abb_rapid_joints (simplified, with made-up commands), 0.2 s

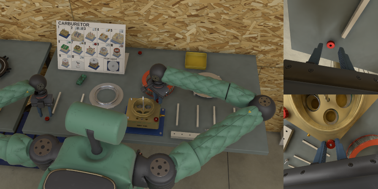R joints 98 50 -91 130 98 -91 116, 568 -146 114, 0 -1 -100, 57 82 -1, 23. L joints 100 93 -101 139 -80 96 -120, 415 445 41, -22 -5 -97, 24 -97 0, 42. Torso joints 528. Base. Camera -575 -334 1512, 63 15 -76, 21 -98 -2
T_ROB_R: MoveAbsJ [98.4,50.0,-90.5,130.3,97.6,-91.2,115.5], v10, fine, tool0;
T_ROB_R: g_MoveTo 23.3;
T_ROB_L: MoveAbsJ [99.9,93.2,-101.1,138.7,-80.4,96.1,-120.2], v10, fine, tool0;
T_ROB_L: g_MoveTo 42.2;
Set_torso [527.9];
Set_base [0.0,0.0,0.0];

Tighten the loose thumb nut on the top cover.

T_ROB_R: MoveAbsJ [98.3,49.9,-90.6,130.3,97.6,-91.2,115.9], v10, fine, tool0;
T_ROB_R: g_MoveTo 38.3;
